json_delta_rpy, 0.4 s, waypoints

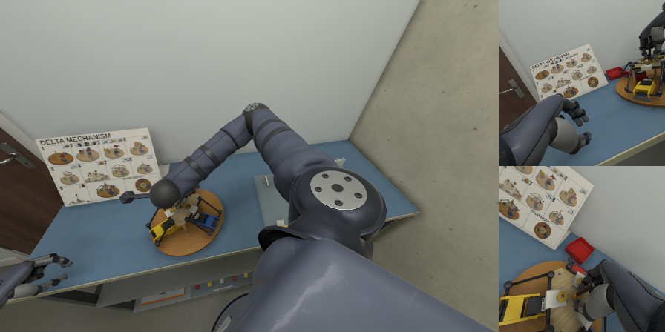R 493 -196 132, 7 7 -100, 71 -71 0, 8, tips 15 30 124, 15 63 125, 7 43 70, -10 40 62, -22 39 56. L 611 144 101, -1 -47 -88, -68 65 -34, 16, tips 15 -31 124, 24 -62 125, 6 -63 125, -10 -40 66, -21 -39 59. Base. Head -55 46. Camera 95 -67 662, 40 -57 -72, -82 -57 0

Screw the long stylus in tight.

{"right": {"position": {"x": 1.6, "y": 0.5, "z": 0.3}, "rotation": {"roll": 0.4, "pitch": 0.2, "yaw": 46.4}, "grip": 0.09, "thumb": {"thumb_x": -0.4, "thumb_y": 0.4, "thumb_z": 0.0}, "index": {"index_x": 0.3, "index_y": -0.1, "index_z": 0.1}, "middle": {"middle_x": -0.6, "middle_y": 0.1, "middle_z": 2.4}, "ring": {"ring_x": 0.0, "ring_y": 0.1, "ring_z": 3.5}, "little": {"little_x": 0.1, "little_y": 0.0, "little_z": 3.2}}, "left": {"position": {"x": 0.6, "y": 0.4, "z": -0.5}, "thumb": {"thumb_x": -0.1, "thumb_y": 0.5, "thumb_z": 0.4}, "index": {"index_x": 0.0, "index_y": -0.6, "index_z": -0.2}, "ring": {"ring_x": -0.2, "ring_y": 0.0, "ring_z": -0.4}, "little": {"little_x": 0.2, "little_y": -0.1, "little_z": 0.0}}}
